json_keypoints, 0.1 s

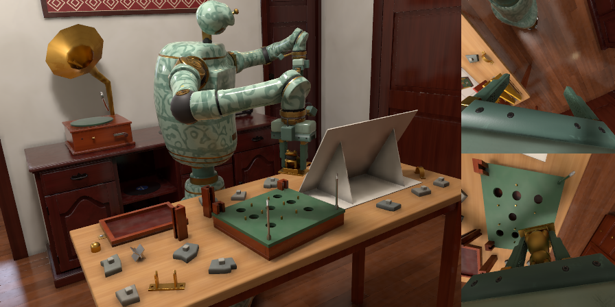R 459 -498 211, 0 0 -100, 96 -28 0, 44. L 389 321 321, 0 0 -100, 0 100 0, 110. Base. Camera 585 -1520 555, -27 92 -29, 96 27 -6
{"right": {"points": [458.7, -498.4, 330.6, 428.0, -489.2, 210.6, 489.0, -507.2, 210.5]}, "left": {"points": [389.4, 321.4, 441.0, 389.2, 386.4, 321.0, 389.2, 256.4, 321.0]}, "base": [0.0, 0.0, 0.000]}

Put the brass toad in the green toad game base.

{"right": {"points": [456.6, -497.6, 317.5, 433.7, -482.9, 197.6, 478.9, -511.6, 197.4]}, "left": {"points": [389.1, 321.6, 441.0, 389.1, 386.6, 321.0, 389.1, 256.6, 321.0]}, "base": [-0.2, 0.0, 0.000]}
